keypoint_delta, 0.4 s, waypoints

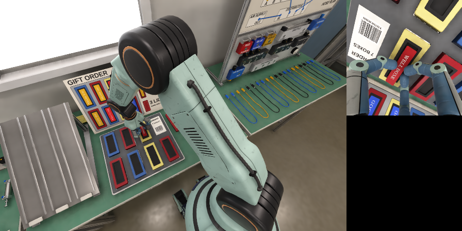R -171 661 352, 12 99 2, -88 12 -45, 15, tips 0 -23 134, 4 6 131, -13 8 130. Base. Head -28 56. Camera 1516, 0 83 56, 100 0 0

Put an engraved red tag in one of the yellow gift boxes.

R500508500487502493513499507t500505497i499496499m500499499
